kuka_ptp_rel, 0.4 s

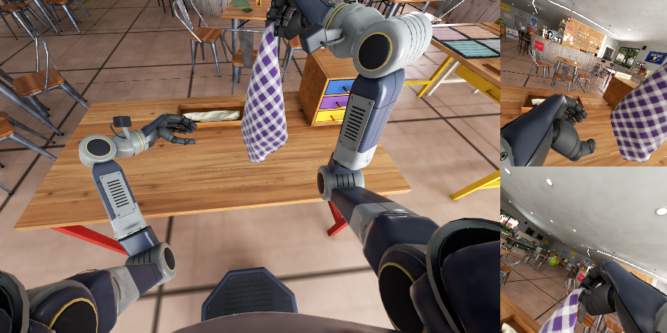R joints 10 58 -8 111 32 -80 9, 563 -101 512, 65 43 -63, 62 17 76, 0, tips 16 47 121, 20 56 124, 4 54 124, -13 52 122, -28 54 109. L joints 9 25 11 98 56 -83 11, 542 133 251, 8 -85 -53, -99 0 -14, 40, tips 15 -19 124, 21 -74 125, 4 -74 125, -13 -74 122, -27 -76 109. Torso joints 591. Base. Head -6 54. Camera 106 -7 662, 58 -6 -81, -10 -100 0

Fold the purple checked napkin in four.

R: PTP_REL {A1 2.07, A2 0.56, A3 2.55, A4 -3.55, A5 11.28, A6 0.19, A7 -6.84}
L: GRIP(40.5)
